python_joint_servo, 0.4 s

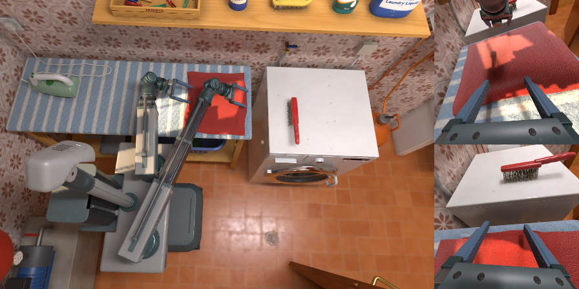R joints -70 196 205 -49 -71 -92, 515 595 61, 78 5 -62, -8 -98 -19, 77. L joints 95 14 13 53 -92 75, 202 604 66, 80 3 -60, -9 -98 -18, 78. Torso joints 560. Camera 348 -144 1400, 1 33 -95, 100 3 2
right.servo_j([-1.216, 0.196, 0.205, -0.858, -1.244, -1.598])
right.gripper.move(0.077)
left.servo_j([1.661, 0.014, 0.013, 0.928, -1.608, 1.318])
left.gripper.move(0.078)
torso.move(0.560)

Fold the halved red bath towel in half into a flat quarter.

right.servo_j([-1.226, 0.201, 0.210, -0.892, -1.296, -1.788])
right.gripper.move(0.080)
left.servo_j([1.664, 0.014, 0.013, 0.936, -1.644, 1.514])
left.gripper.move(0.080)
